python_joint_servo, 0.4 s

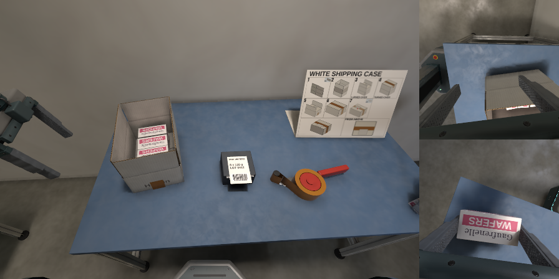R joints 63 82 -92 67 92 -73 -30, 378 -793 803, -20 -5 -98, -26 97 0, 116. L joints 77 84 -67 127 101 -89 -34, 428 407 1047, 5 -20 -98, 97 22 0, 128. Torso joints 737. Base. Head 0 50. Camera 130 -1 1458, 64 0 -77, 0 -100 0
right.servo_j([1.096, 1.433, -1.601, 1.169, 1.604, -1.266, -0.521])
right.gripper.move(0.116)
left.servo_j([1.346, 1.461, -1.178, 2.211, 1.765, -1.547, -0.588])
left.gripper.move(0.128)
torso.move(0.737)
base.move(0.000, 0.000, 0.000)
head.move(-0.001, 0.874)

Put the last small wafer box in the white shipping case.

right.servo_j([1.184, 1.505, -1.523, 1.278, 1.549, -1.426, -0.483])
right.gripper.move(0.111)
